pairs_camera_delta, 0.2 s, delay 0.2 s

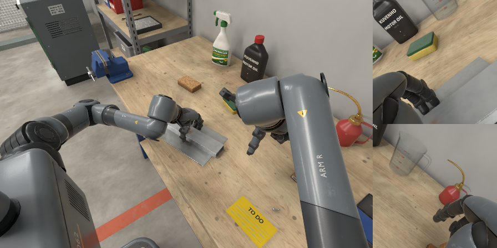R 213 42 545, 4 68 73, 85 -41 34, 71, tips 17 -13 122, 29 105 124, 6 44 75, -13 40 70. L 17 32 806, 5 68 73, -64 58 -50, 66, tips 17 -6 123, 27 -88 125, 6 -88 125, -16 -88 121. Camera 1535, -4 -68 -73

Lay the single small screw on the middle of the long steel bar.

R: position x=+14 y=+36 z=-1 rotation rx=-0.3 ry=-3.2 rz=-3.5 grip=-22 thumb thumb_x=+0 thumb_y=+13 thumb_z=+2 index index_x=-2 index_y=-20 index_z=-6 middle middle_x=+0 middle_y=+0 middle_z=+0 ring ring_x=+0 ring_y=+0 ring_z=-3 | L: position x=-4 y=-26 z=-23 grip=+23 thumb thumb_x=+0 thumb_y=+12 thumb_z=+0 index index_x=+1 index_y=-11 index_z=+0 middle middle_x=+0 middle_y=-12 middle_z=+0 ring ring_x=-1 ring_y=-12 ring_z=+0
